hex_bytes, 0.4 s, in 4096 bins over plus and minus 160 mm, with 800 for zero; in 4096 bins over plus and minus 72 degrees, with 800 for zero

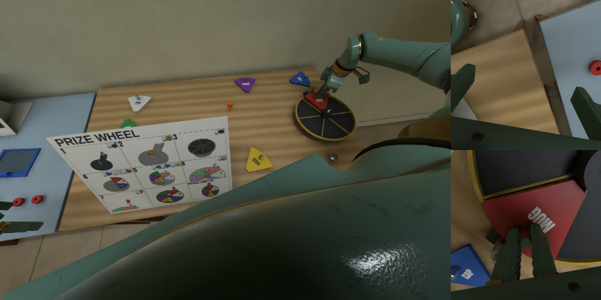R 418 503 513, -1 100 8, -40 7 -91, 13. L -548 442 15, 0 100 0, -91 0 41, 110. Base. Camera 568, 0 90 43, 100 0 0

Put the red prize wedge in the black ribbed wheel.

8037F68677A083E7F7FFF800800800800800800000800800800
